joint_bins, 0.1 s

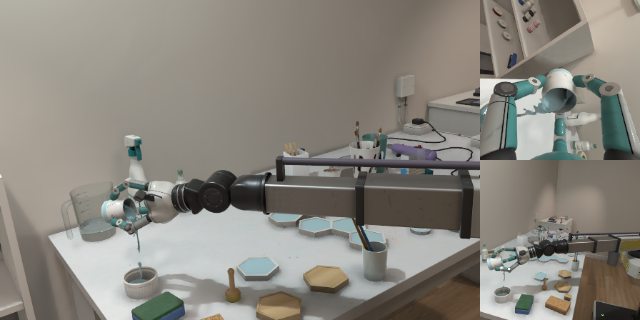R joints -38 153 153 -3 -13 63, 825 608 203, 77 59 -23, 62 -62 49, 48, tips 0 -33 146, 27 15 146, -28 16 146. Torso joints 540. Camera -177 921 615, 81 -51 -30, -55 -83 -8

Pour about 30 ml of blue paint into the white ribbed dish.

128 128 128 128 129 128 59 128 128 128 128 128 128 128 128 128 128
